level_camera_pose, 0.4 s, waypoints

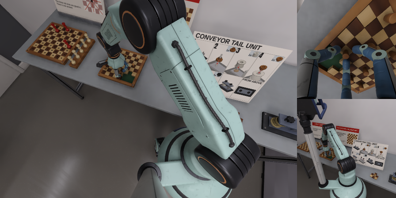R -173 659 433, -2 100 -1, 7 1 100, 29, tips 0 -23 146, 20 11 146, -20 11 146. Base. Head -5 69. Camera 695, 0 93 36, 100 0 0
R457665358498600499507501600029t500500500i500500500m500500500 B500500500 E500500

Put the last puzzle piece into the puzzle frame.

R458652358498600499507501600037t500496500i503502500m496503500
